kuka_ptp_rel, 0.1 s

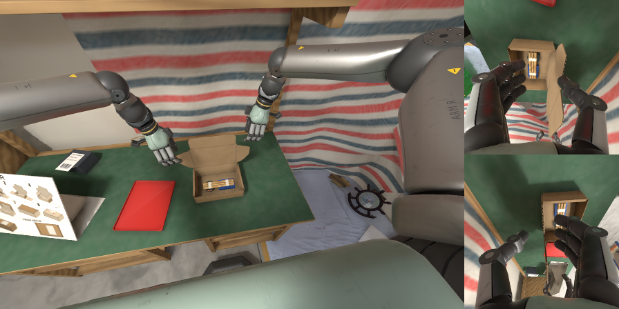R joints 112 33 -121 84 -60 29 -35, 618 -174 1017, 1 26 -96, -100 -1 -2, 40, tips 0 -30 145, 23 28 147, 0 28 147, -23 28 146. L joints 106 37 -111 95 -65 19 -30, 569 150 997, 1 -25 -97, 100 -1 1, 50, tips 0 35 145, 23 -33 147, 0 -33 146, -23 -33 147. Torso joints 762. Base. Head -10 50. Camera 131 -11 1484, 63 -11 -77, -17 -99 0

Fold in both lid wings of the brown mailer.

R: PTP_REL {A1 0.05, A2 0.00, A3 0.05, A4 0.15, A5 -0.03, A6 -0.08, A7 0.12}
R: GRIP(39.7)
L: PTP_REL {A1 -0.20, A2 -1.52, A3 -0.39, A4 -3.86, A5 -0.10, A6 1.31, A7 -2.20}
L: GRIP(50.3)
